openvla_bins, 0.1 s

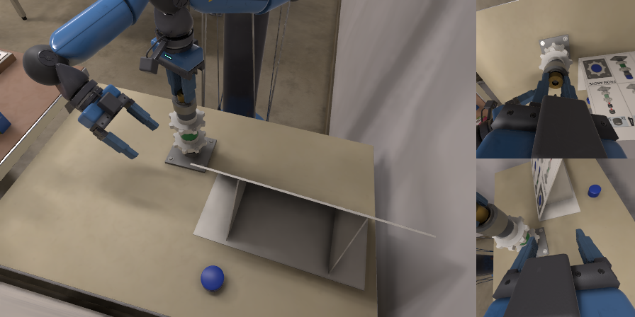R -218 -45 636, 68 60 42, -35 77 -54, 79. L -124 -151 637, -5 56 83, 81 50 -29, 28. Base. Camera 689, 6 -56 -83

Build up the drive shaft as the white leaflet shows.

128 128 128 128 128 128 213 128 128 128 128 128 128 109 128 128 128
